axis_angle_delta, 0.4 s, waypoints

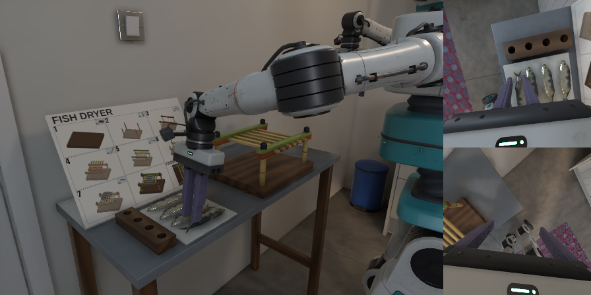R 339 -272 263, 0 0 -100, -77 -64 0, 128. L 444 475 45, 3 17 -98, 99 -14 0, 27. Base. Camera 6 910 412, 59 -74 -31, -78 -62 0

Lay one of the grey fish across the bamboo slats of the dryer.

right position: 0.0 0.0 0.0
left position: -0.1 0.0 -2.5; rotation: -0.04 1.00 0.04 0.1
base: 0.0 0.0 0.0
